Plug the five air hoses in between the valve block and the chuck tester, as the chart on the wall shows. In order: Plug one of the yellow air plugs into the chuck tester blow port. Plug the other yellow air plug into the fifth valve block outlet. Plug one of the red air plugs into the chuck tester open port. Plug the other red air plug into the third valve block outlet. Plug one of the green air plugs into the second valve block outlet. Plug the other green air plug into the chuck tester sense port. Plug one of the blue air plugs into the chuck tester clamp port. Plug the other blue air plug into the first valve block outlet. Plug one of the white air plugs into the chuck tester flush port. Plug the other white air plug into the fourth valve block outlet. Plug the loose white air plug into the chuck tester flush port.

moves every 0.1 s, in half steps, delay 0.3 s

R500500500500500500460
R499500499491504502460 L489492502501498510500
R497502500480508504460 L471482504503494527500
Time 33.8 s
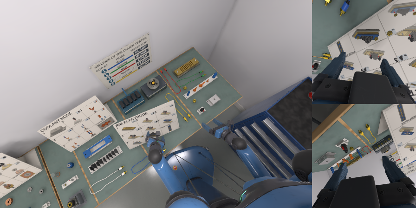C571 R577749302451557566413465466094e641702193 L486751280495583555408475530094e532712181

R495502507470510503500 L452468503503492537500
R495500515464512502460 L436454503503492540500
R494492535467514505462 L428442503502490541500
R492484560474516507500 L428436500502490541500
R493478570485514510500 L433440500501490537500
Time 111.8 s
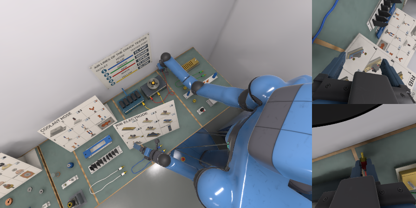C571 R499777423484598515588508546016e563732356 L457766261425557534446418519094e572752209

R498434395459476546500
R482442390462480540500
R466450384466486535500
R451462385473490527500
R441474387478492521500
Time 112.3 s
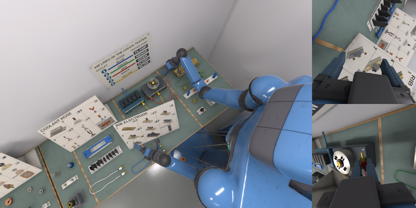C571 R503757400445581480564556553016e577742351 L458766261425557534446418519094e572752209

R433488393483496514500
R428502399487500509500
R423516407492504506500
R421526414497508502500
R420538420502510499500
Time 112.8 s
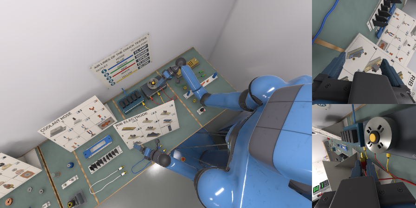C571 R490748369432560458544579542016e578748340 L458766261425557534446418519094e572752209

R419550425505512496500
R421560431506514495500
R423566437508514494500
R428570448511514495500
R437572457511512495500
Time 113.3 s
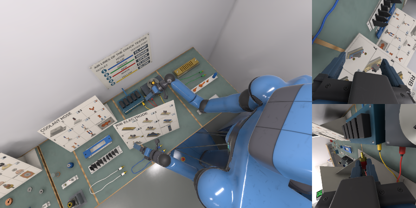C571 R468757345428559462546580537016e575750329 L458766261425557534446418519094e572752209

R456570470506508495500
R475560486
R491538494
hold
R500502500
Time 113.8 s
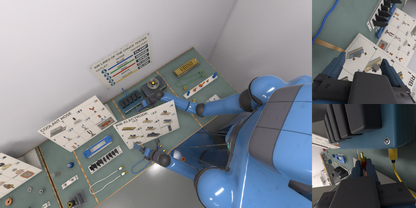C571 R451775332428565475554575538016e568748322 L458766261425557534446418519094e572752209

hold
hold
R498500504
R495502506502500499500
R494502509
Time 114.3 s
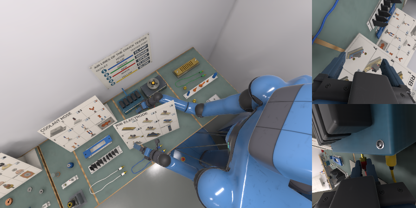C571 R449780331428565475554575538016e568748322 L458766261425557534446418519094e572752209

R494500509
R494498509
R494500509
hold
R498500504
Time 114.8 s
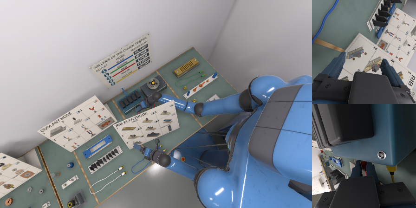C571 R448781333429566475555574539016e566747323 L458766261425557534446418519094e572752209

hold
hold
R494500509
R491500514500502500500
R488500518
R488500518
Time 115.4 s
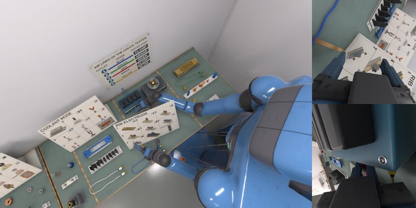C571 R447781334429566475555574539016e565746323 L458766261425557534446418519094e572752209

R487500519
R487500519
R491500514
hold
hold
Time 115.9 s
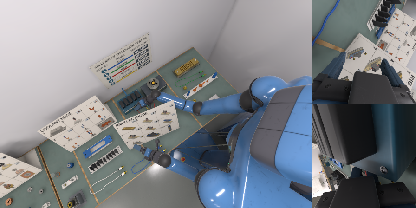C571 R446780336429566475555574538016e563745325 L458766261425557534446418519094e572752209

R495500506
R498500501
R502500499
R503500498
R503500498
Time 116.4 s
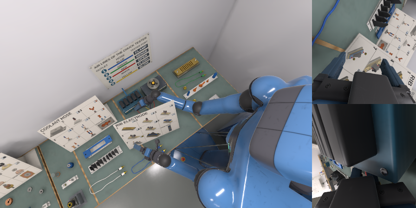C571 R446780336429566475555574538016e563745325 L458766261425557534446418519094e572752209

hold
hold
R502500499
R501500502500500500511
hold
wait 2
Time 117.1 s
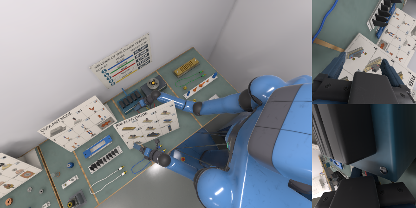C571 R446781336428565476555574538016e564746324 L457766261425557534446418519094e572752209

hold
R500498500
hold
hold
hold
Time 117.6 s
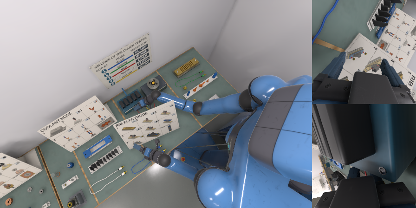C571 R446781336428565476555574538027e564746324 L458766261425557534446418519094e572752209

R517482507 L501498502497510502460
R535462514497498500500 L502492506496522505460
R539452514494496502500 L502476516495532506460
R533450508490494503500 L503456528494540505500
R528450505485494503500 L502432540494542502500
R522450504484494504505 L499414553497542502460
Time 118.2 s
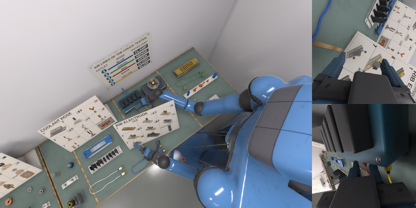C571 R451775338429565474555575538027e566747325 L458765262428556541450417527094e572752210

R519452506485494503500 L498404558498542501468
R517454510487496502500 L499400560499540498500
R515456514490498503500 L499400560499540498500
R514460519491498501500 L500402562500538500500
R511460526491502501500 L499404567500540500500
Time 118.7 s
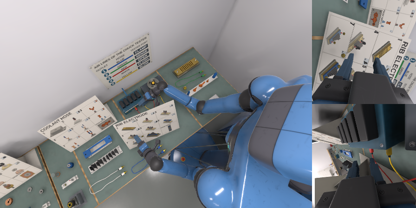C571 R458761340428559463550581530032e570748327 L458743275447557563468418547050e554757219

R511458532493504500500 L499406570501542502500
R512458541494506499500 L497410574502544503500
R513456545497508500500 L497418581501548504500
R515454551500514500500 L495434590500554507500
R516456557502518499500 L495456595503556510500
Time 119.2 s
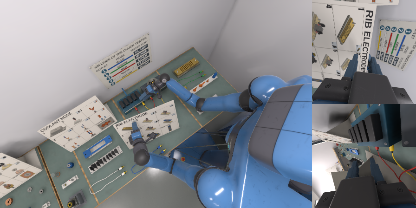C571 R461750347427555459550584523032e569746332 L457717293474556579489417555032e516752231

R517462554505522496500 L492484599502556513500
R515468548509528496500 L488508603500554517500
R514478537512528496500 L485526602498546518500
R516488526514528495500 L482538602498536518500
R514494517513528498500 L480542603497528520500
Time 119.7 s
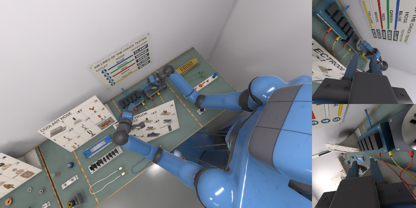C571 R466738362422557473555582515032e568744337 L455705320513556582526418551032e492737247

R513498511513526498500 L479540601492520520500
R513500508512524499500 L479536601492516520500
R511500505510522500500 L478534600492514520500
R508500504507520500500 L480530588491514521500
R507502503506518501500 L484522573490516520500
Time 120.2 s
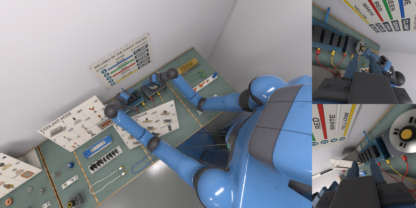C571 R469736367420561501560579510032e570747333 L449714348527563573554428542032e487723263

R504500502504516502500 L489518547488530518500
R503498500502514503500 L495512524490540517500
L497506507494526512500
hold
L499502498498500501500
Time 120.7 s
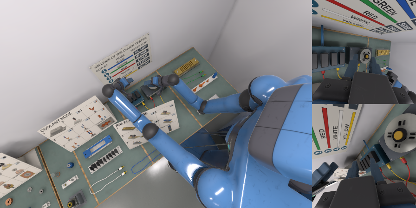C571 R471736369422559519561579504032e573749328 L445720368531574560575442532032e483703279

hold
L500500500
hold
B500500495
B500500485
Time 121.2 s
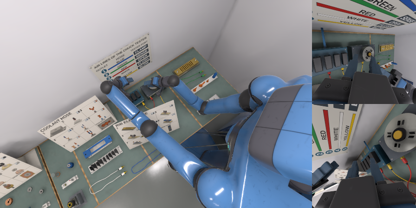C571 R471736369422559520560580503032e574750327 L445721368533576556579445528032e482695282

B500500474
B501500464
B501500455
B500500447
B500500439
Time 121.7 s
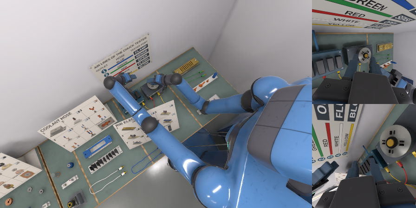C571 R478736375423559525560580499032e577750328 L452721376536576554580445523032e483695286

R501498499 B501500433
B501500428
B500499425
B500499423
B501500423
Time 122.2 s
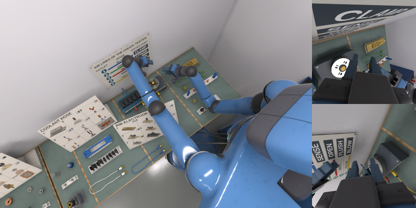C571 R508736398431559542559580485032e593750329 L483721405548576544584445504032e492695309

B501500424
B500499427
B500500431
B501500437
B501500444
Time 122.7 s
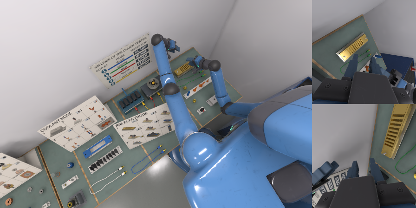C571 R554736417446559560552580469032e614750326 L532721431558576528581445480032e512695336

B500500453
B500500461
B500500471
B500500482
B500500492
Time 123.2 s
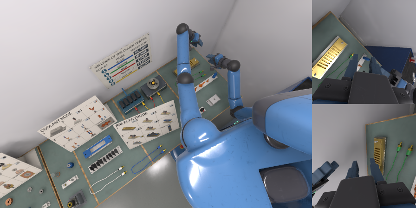C571 R590736421460559571544580458032e630750319 L572721440563576515575445463032e533695352

hold
hold
hold
hold
hold
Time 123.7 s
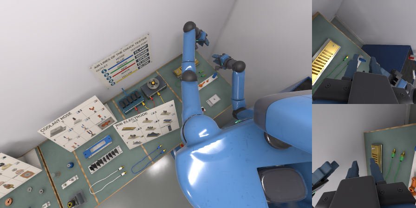C571 R598736421464559572542580456032e634750316 L580721440564576512573445459032e539695356

R506504501497506508500 L501518490505516513500
R514512505495512514500 L500540482510530525500
R521520508493514515500 L503562472511534529500
R527524513493516515500 L506584462511534527500
R529528515495516516500 L510598459513536531500
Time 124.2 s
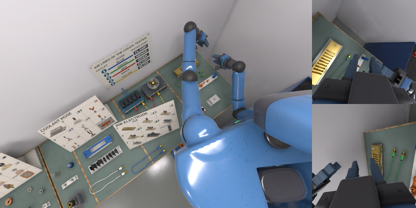C571 R599737421464558573537581454032e634750316 L580724439559580509573451452032e540694356

R525528516495514516500 L510602459513538535500
R521524516495512516500 L512602461512540539500
R517522516495510516500 L512602463512540539500
R513520513495510514500 L511596469511536535500
R509516509495510512500 L510586477509530531500
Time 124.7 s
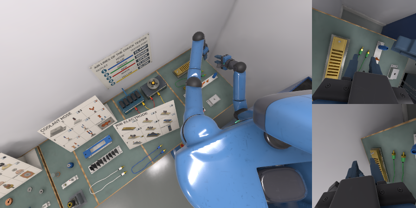C571 R605744425465558574518581445032e637751314 L582749429534594502561479424032e548705351

R504510504495508510500 L507572485506518521500
R502502502497506508500 L505554494
L500530498500502502500
hold
R500500500500500500500
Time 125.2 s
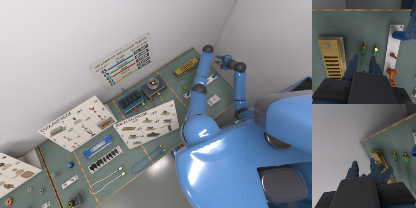C571 R608749428465558574503580440032e638751314 L585773422508600504541500409032e557714344

hold
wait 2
L502500500
R500498498
L502498500
hold
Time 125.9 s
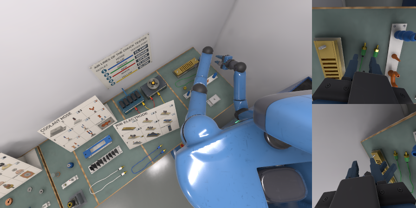C571 R608749428465557574502579439032e638751314 L585775422508600503541500409032e558714344

hold
hold
R504492502 L499488508505502486500
R508486503 L499480514510506475500
L497486508508504483500
L500496502505502494500
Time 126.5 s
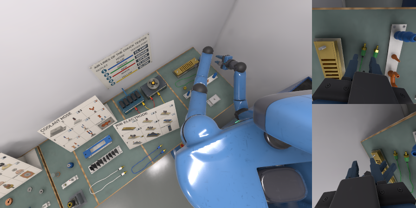C571 R608748428465557574502579439032e638751314 L586775423509599504540500408032e558713344

hold
R502498500 L500498500500500500500
L500498500 B500500499
B500501494
B500502488
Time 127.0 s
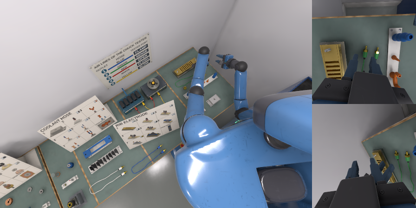C571 R609747429465557574502579439032e638750315 L586773424520598509538501407032e554718342

B500501488
R500500498500500502500
hold
hold
hold
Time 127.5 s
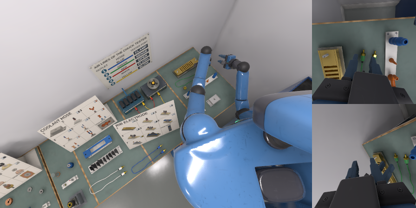C571 R614746428467557575500579439032e639750314 L590773424520598508535501406032e556718343

L480490493495494512500
L465484486490488523500
L475506490493490518500
L492532495495496508500
L498526498
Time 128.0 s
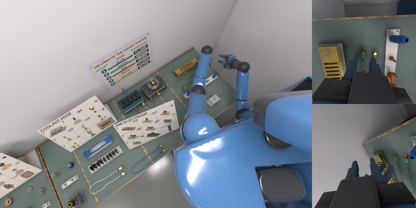C571 R614747428467557575500579439032e640751314 L587771423514599506538500408032e556718343

L500508500
hold
hold
L502520500
L504542500
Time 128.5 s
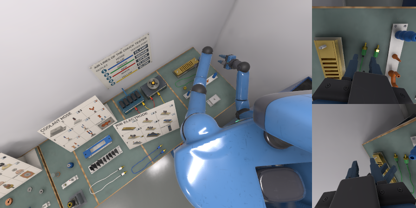C571 R614747428467557575500579439032e640751314 L585776422508600503541500409032e557716344

L504548500
L502542502
L500532500
L500522500
L502514500
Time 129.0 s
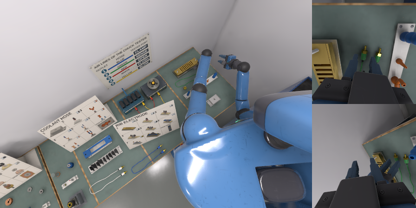C571 R614747428467557575500579439032e640751314 L586784423508600503541500409032e558715345

L502506500
L500504500
hold
hold
L500498500502500500468
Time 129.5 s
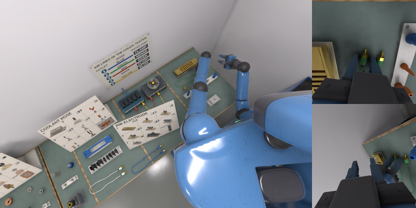C571 R614747428467557575500579439032e640751314 L586789423508600503541500409032e558712346

hold
hold
hold
hold
hold
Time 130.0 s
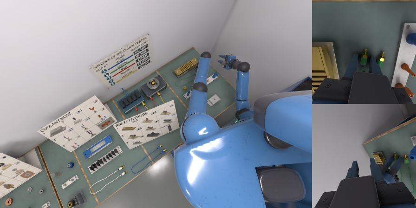C571 R614747428467557575500579439032e640751314 L586789423508600504541501409029e558713346

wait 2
R500500498496500494500 L500470500
R498502498491502483500 L498440502498500496500
R484506493482502469500 L487428511495496482500
R465512488475502456500 L475426520492490467500
R449520485473504450500 L464430530489484455500
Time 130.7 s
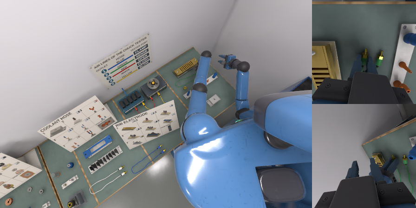C571 R614747428469560574503578438032e639750314 L586784423508600504541501409016e558714345

R441524482471504448500 L460440533487480449500
R443528478469504448500 L462442534489476453500
R450534473467506450500 L466444530491476459500
R450540465465506450500 L468448528490476463500
R446546460465504452500 L470452526492474465500
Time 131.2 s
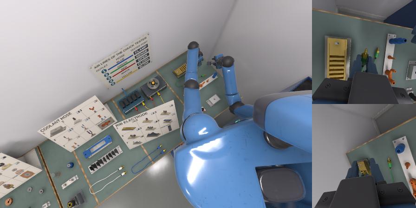C571 R602752424503582557530554421032e627744324 L578766430543590500549477416016e546711350

R447552458469504456500 L474458522494474470500
R452554461473504460500 L479466519494476472500
R476554476482502475500 L489478513496480474500
R497550492491500489500 L498490506497486478500
R506532496 L502496502499492488500
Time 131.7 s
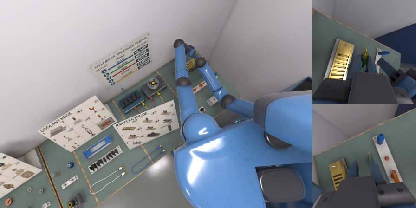C571 R588765414545584529541510409032e608732331 L569753437569572508556453432016e533706353

R504510498 L502496500498498496500
hold
hold
hold
hold
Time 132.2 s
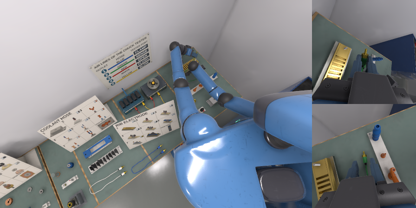C571 R587774412552582524541500409032e603728333 L569750439578562513555444438016e529709351

R508522503
R514544507498502500500
R516548507
R512542507
R510534503
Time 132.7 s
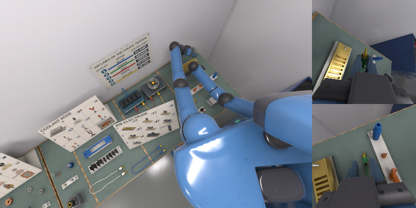C571 R587777412552582523541500409032e604728333 L568751438577562513555444438016e529708351

R506522500
R504514500
R502508502
hold
hold
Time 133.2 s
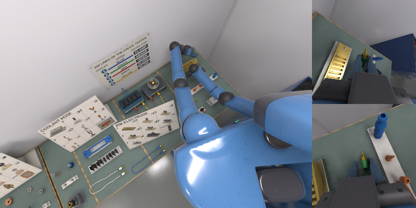C571 R590787413553582523540499409032e605728335 L568751439577562513555444438016e529708351

R500498498500500500468
hold
hold
hold
R500500500
hold
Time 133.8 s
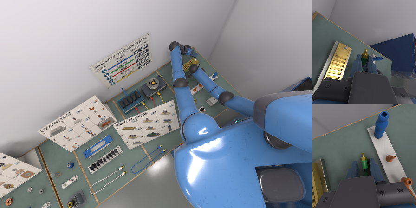C571 R590787413552582523540499409032e605728335 L568751438577562513555444438016e529708351

hold
hold
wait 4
R500472500 L500498500500498500500
R502442502502498500500 L502496500498496500500
R507422509508490503500 L506482502494492498500
